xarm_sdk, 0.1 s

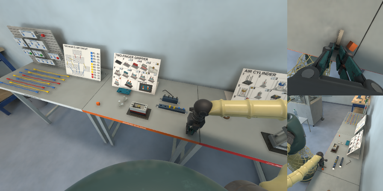R 447 -342 36, 0 -1 -100, -37 -93 1, 18. Base. Head -6 45. Camera 131 -10 705, 70 -7 -71, -11 -99 0
arm.set_servo_cartesian([447.1, -342.2, 35.9, 179.4, -0.3, -21.5])
arm.set_gripper_position(137)
base.move(0.0, 0.0, 0.0)
head.move(-6.0, 45.3)

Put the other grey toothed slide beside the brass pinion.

arm.set_servo_cartesian([446.3, -342.0, 36.6, 179.5, -0.4, -21.4])
arm.set_gripper_position(1)
base.move(0.1, 0.0, 0.0)
